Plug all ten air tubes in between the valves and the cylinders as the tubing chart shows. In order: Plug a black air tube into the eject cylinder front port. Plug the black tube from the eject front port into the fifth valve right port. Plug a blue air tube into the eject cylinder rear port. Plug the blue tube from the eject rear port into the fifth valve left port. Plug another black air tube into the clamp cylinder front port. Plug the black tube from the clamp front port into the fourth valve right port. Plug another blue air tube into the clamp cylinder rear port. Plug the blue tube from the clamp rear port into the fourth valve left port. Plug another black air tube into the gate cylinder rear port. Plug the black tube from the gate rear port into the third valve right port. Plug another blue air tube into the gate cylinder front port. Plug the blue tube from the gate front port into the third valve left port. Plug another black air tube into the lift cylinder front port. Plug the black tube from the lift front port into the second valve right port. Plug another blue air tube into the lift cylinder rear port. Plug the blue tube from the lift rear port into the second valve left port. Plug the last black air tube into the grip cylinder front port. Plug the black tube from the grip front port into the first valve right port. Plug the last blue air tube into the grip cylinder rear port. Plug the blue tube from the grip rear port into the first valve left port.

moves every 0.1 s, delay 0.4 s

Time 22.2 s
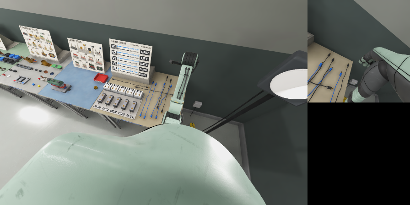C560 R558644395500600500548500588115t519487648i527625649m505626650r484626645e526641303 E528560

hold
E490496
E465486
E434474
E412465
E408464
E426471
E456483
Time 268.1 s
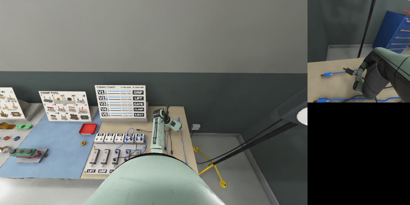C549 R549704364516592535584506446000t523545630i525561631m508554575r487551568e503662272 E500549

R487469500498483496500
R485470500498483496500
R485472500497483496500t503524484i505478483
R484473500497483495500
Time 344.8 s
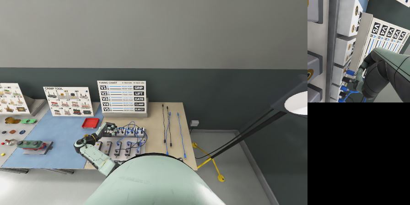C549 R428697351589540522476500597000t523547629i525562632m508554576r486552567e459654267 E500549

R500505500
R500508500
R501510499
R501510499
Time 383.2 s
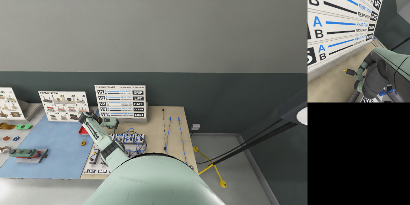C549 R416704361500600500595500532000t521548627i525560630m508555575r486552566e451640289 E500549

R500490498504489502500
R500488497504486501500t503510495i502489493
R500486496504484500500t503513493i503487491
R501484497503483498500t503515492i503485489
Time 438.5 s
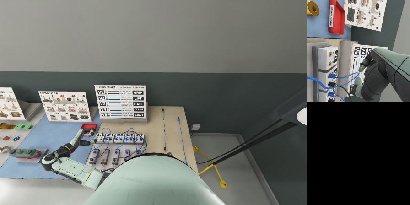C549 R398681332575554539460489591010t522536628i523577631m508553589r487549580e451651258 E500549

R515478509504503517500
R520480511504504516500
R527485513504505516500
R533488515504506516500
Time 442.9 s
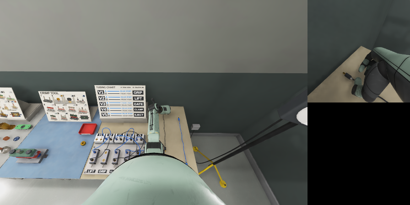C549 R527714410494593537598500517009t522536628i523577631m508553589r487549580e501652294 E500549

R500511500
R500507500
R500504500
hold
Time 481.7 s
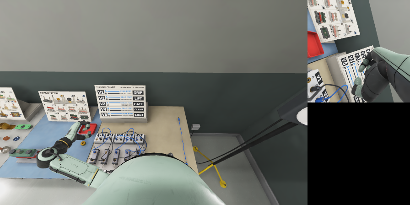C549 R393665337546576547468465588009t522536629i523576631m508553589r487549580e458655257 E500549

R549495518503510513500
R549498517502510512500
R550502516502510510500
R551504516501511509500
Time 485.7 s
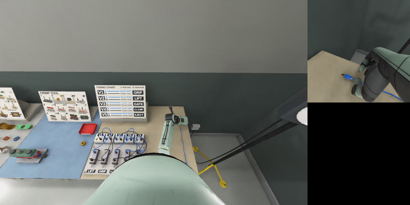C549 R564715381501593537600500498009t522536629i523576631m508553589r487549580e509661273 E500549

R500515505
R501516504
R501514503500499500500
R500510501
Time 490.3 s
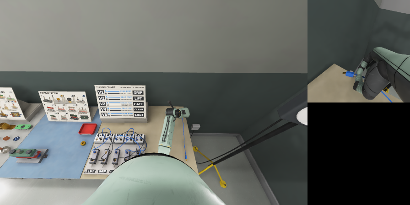C549 R564693390504591541598490514000t522546629i526562631m508554575r487552567e510660277 E500549

R496457505500493494500
R496458501500493494500
R496460498500493494500
R496462496501493493500
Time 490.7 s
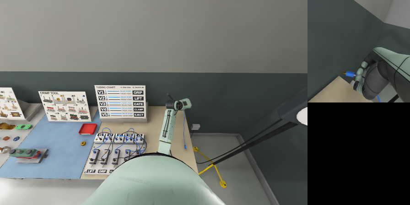C549 R564672396507590543595480525000t522546629i525562631m508554575r487552567e511657282 E500549

R496464495501494493500t502514492i503486490r500500501
R496465493500494494500t502513493i503487491
R494467490500494494500
R491470487500494493500
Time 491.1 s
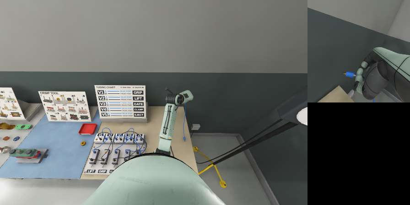C549 R562653397511589544589472535000t522546629i525562631m508554575r487552567e512656286 E500549

R487475485499493493500
R483478484499492493500t502515492i503485490
R479481485498492493500t503517490i504483488
R477484488498491494500t503519489i504482486
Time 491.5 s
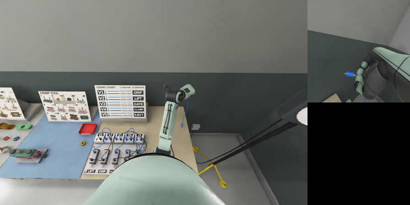C549 R560638394516587546582462543000t522546629i525562631m508554575r487552568e512655287 E500549

R474487489497490494500t503521487i504480484
R469489489497489493500t504523486i505478483
R465492488496488493500t503521487i504480484
R462494487496488493500t504523486i505478483
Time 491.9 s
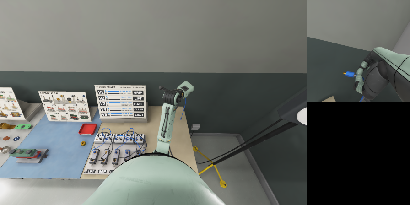C549 R553627387521586547571454553000t522546629i525562631m508554575r487552568e510656285 E500549

R459497486495487493500
R457500486495485493500
R456501486495485493500
R456501485495485493500
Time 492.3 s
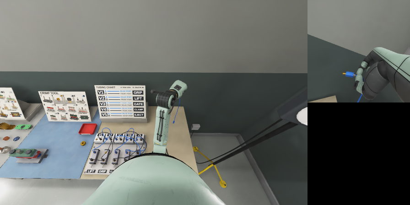C549 R539622382522586546556450566000t522546629i525561631m508554575r487552568e506658282 E500549

R456501486495484492500
R457502487495484492500
R458502488495484493500
R458502490496484493500
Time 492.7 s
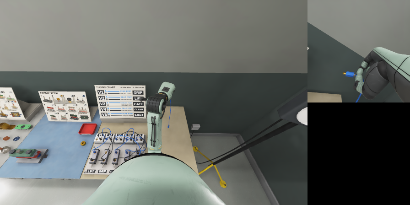C549 R521621376523586545535449579000t522547629i525561631m508554575r487552568e501660278 E500549

R458501491496484492500
R458501492495485492500
R458502495496485492500
R458502497496484492500
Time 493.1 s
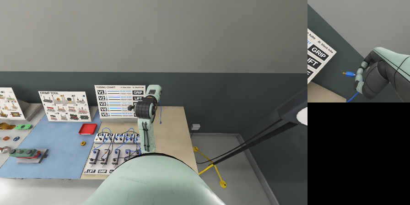C549 R502622370524586545508452588000t522547629i525562631m508554575r487552568e496661275 E500549

R459502499496484492500
R460502501496485491500
R460502502495486491500
R459502503495486491500
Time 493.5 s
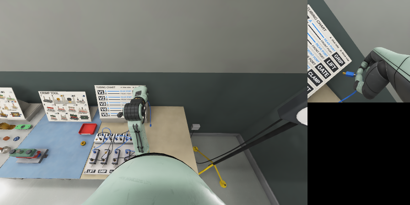C549 R483622366525586545482458589000t522547629i525562631m508554575r487552568e491660275 E500549

R460502504496485491500
R461502504496486491500
R463502504496487492500
R466501504496488492500
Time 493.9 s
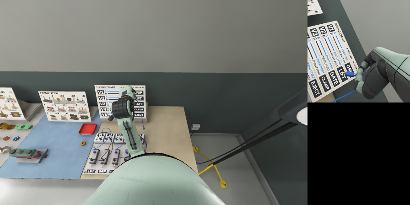C549 R465623367527585546456468584000t522547629i525562631m508554575r487552568e484658279 E500549

R470501503496490493500
R473502503497491494500
R477501503497492494500t503521487i505479484
R480500502498493495500t502517490i504483487m500500499r500501499
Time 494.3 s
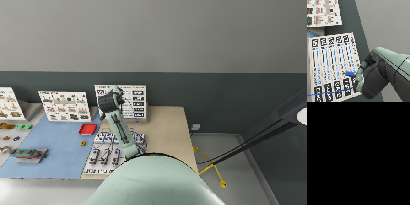C549 R448624368529584546436482574000t523547629i525562631m508554575r487552568e476653285 E500549

R484500502498494496500t501513493i503486491m500501499
R487501501498495497500t501511494i502488492
R491500501499497498500
R495500501500498499500i502488492m500499501
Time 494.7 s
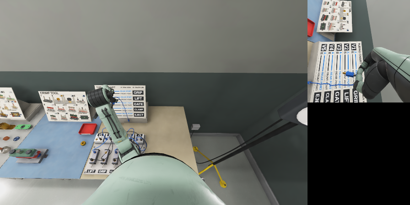C549 R436625370533583546425494565000t523547629i525562631m508554575r487552568e469649289 E500549

R498500501r500499500
hold
R500500500
hold
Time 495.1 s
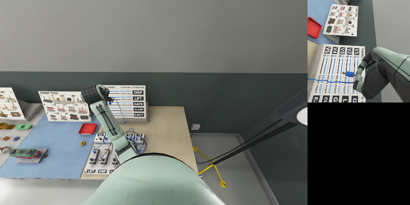C549 R430625371534582546420499560000t523546629i527562632m508555574r487553567e465646291 E500549

hold
hold
R499502496
R498504492500502500500
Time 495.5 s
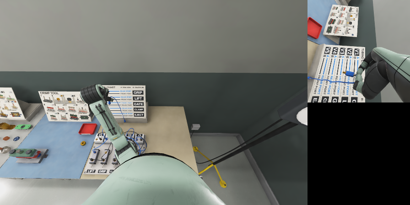C549 R429625371533582547419499559000t523546629i525562632m508554575r487552567e465646291 E500549

R496508486500503500500
R493512479500504499500
R491516473500505499500
R489518469501506499500t502513492i503486490r500500501
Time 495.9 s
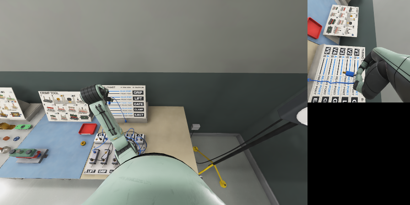C549 R429625370533582546419499559000t523546629i525562632m508554575r487552567e465647290 E500549

R489521467501506498500t502516491i504484488
R489523465501506497500t502518490i504482487
R489524463502506496500t503520488i505481485
R488526463502505494500t503522486i505479483
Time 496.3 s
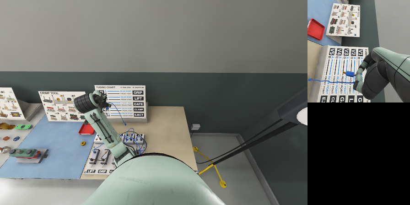C549 R426631362537582544423500564000t523546629i525562632m508554575r487552567e465650283 E500549

R488529465503505493500t503523485i505478482
R489531467503504491500i505478483
R490533469504504489500t503522486
R491535471505504488500
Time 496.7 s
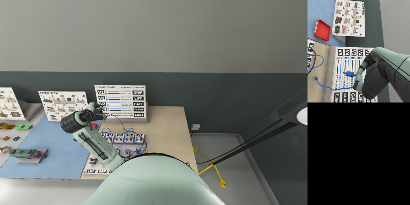C549 R421640346544579543430501571000t523546629i525562631m508554575r487552568e466656269 E500549

R492536473506502487500
R492535474507501486500
R492529476508500488500
R493522478509499491500
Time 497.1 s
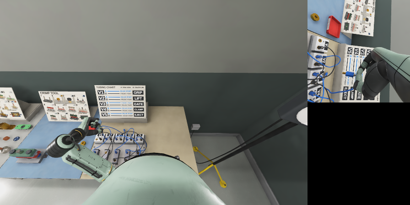C549 R417654331557570544435506576000t523547629i525561631m508554575r487552568e469660257 E500549

R493513481510499495500
R494506485509499499500
R496506490506499501500
R498508494503499501500
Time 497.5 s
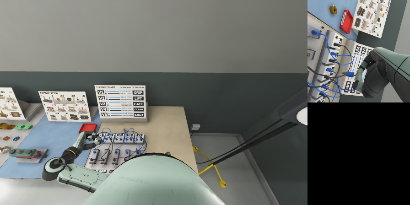C549 R414668320570551549438510578000t523547629i525561631m508554575r487552568e472661250 E500549

R499507497t503521487i505479484
R499506499t502517490i504483487m500501499r500501499
Rt502513493i503486491m500501498r500501498
R500501500t501511494i502488492m500501499
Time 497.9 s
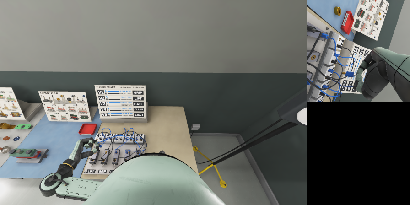C549 R411672313571541556438501578000t523547629i525561631m508554575r487552568e473662247 E500549

Rm500500501r499500500
Ri502488492r500499501
hold
R500500500501500500500
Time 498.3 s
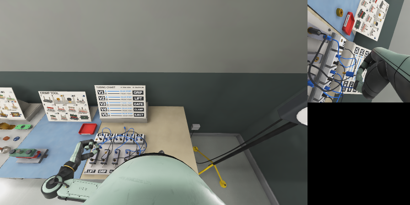C549 R411674312571541557437501578000t523547629i525562631m508555574r487552567e474662246 E500549

hold
hold
R500506500
R500514500
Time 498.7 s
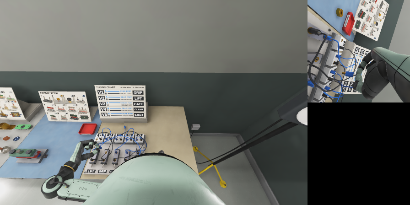C549 R411674312571541557437501578000t523546629i526562632m508555575r486552567e474662246 E500549

R500521500
R499527500
R499530500
R499529500t501513492i502486490
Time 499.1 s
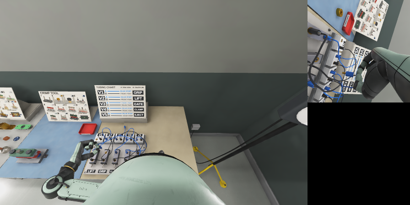C549 R410675312571541557437500578000t523546629i526562632m508555575r486552567e474662246 E500549

R499523500t502516491i503484488
R500517500t502518490i503482487
R500509500t502520488i504481485
Rt502516490i504484488
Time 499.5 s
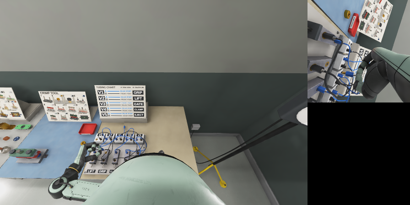C549 R410687312571540557437500578000t523546629i526562632m508555575r486552567e475662246 E500549

Rt501512493i502487491m500500499r500501499
Rt501511494i502488492
Rm500499500
Ri501488492r500500501
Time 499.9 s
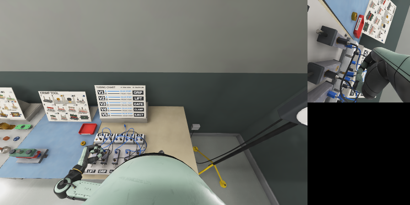C549 R410695312571540557437500578000t523547629i525561631m508555575r486552567e475662246 E500549

Rm500500501r500499501
hold
hold
R497507500
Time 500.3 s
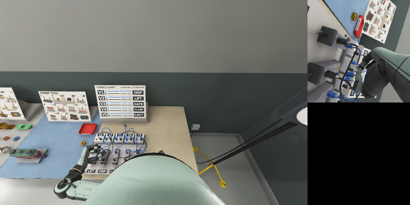C549 R410694312571541557437500578000t523546629i527562632m508554574r486553566e475662246 E500549

R494513501
R496511501
R499507501
R500506500
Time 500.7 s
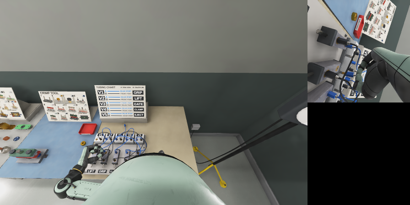C549 R410694312571541557437500578000t523546629i526562632m508554575r486552567e475662246 E500549

R500505500
R500504500
hold
R502502499t501514492i502486490
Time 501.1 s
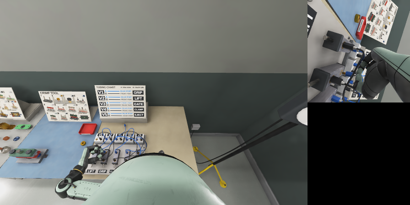C549 R408699313571540557437500578000t523546629i526562632m508554575r486552567e473662246 E500549

R504502498t502516491i503484488
R504502497t502518490i503482487
R504502498t503520488i504480485
R503502499t503522486i505479483
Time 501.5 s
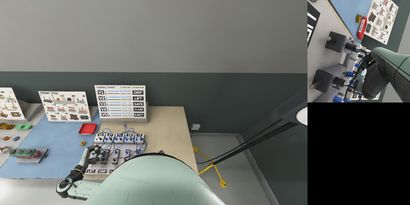C549 R408701313571541557437500578000t523546629i526562632m508554575r486552567e472662247 E500549

Rt503523485i505478482
hold
Ri505478483
hold
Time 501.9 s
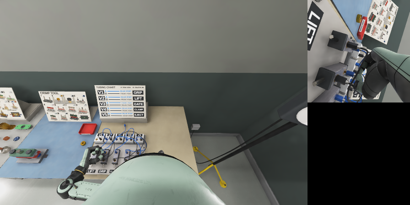C549 R409701312571541558437500578000t523547629i525561631m508554575r486552567e474662246 E500549

R501502500
R501505500
R501508501
R501510501
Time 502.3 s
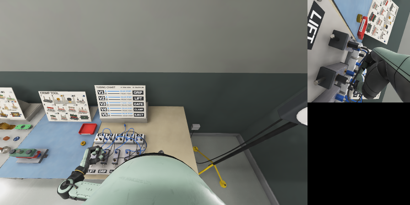C549 R410701312571541557437500578000t522547629i525561631m508554575r486552567e474662246 E500549

R501511500
R501509500
R501505500
R501503500
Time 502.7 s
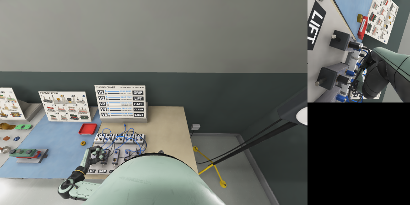C548 R409702312571541558437499578000t522547629i525561631m508554575r486552567e474662246 E500549

R501501500
R501499500
hold
hold
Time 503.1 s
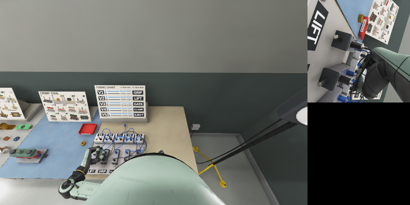C549 R410703312571541558437500578000t522547629i525561631m508554575r486552567e474662246 E500549

Rt503520487i505480484
Rt502514491i503487489m500500502r500499503
Rt500500497i500503496m500498508r500498506
Rt500491499i498513499m500497510r500497511
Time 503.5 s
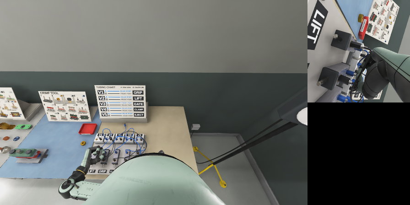C549 R410703312571541557437500578000t522547629i525561631m508554575r486552567e475662246 E500549

Rt500489501i498514500m500499510r500498509
Rt500488502i498514502r500499506
Rt501491502i499509501m500500503r500500503
R500500500500500500500m499500502
hold
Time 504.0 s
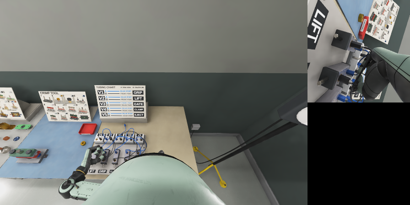C549 R410703312571541557437500578000t522543627i525569629m508552584r487549575e474662246 E500549

hold
R500500499t499500500i500499500
R498499498i500498500
R496497496t499501499i500497499
R492493494
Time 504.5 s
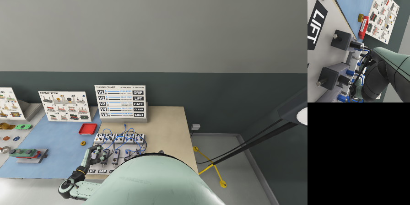C549 R410703312571541557437500578014t523533629i523581631m508552589r487548580e474662246 E500549

R489488491t500501500i500497500
R488481490500500501500t500501500
R489475491500501503500
R492472494500502506500t500501500i500499500
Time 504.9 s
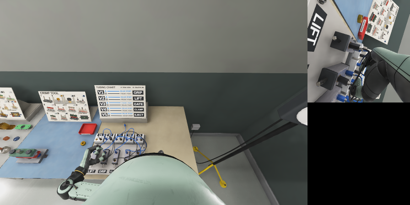C549 R409702311571541557437500578012t522534629i523579630m507552589r487548580e474662246 E500549

R495473496499502510500t500501500
R498477498499503514500
R501480499499504516500
R502480501499505517500
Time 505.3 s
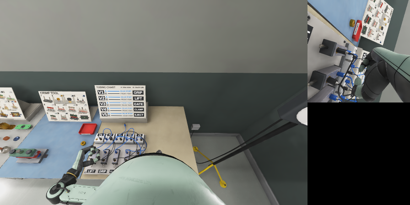C549 R404693307570544557438498578010t522535628i523577631m507552589r487548580e470661245 E500549

R502481503499506517500
R504483505499506516500
R506484508499507516500
R508484510499508516500
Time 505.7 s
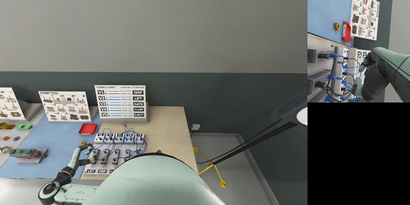C549 R403683306561559553444486581009t522536629i523577631m507552589r487548580e472662245 E500549

R510484512499509516500
R510484514499509516500
R509485514500509515500
R510485514500509515500
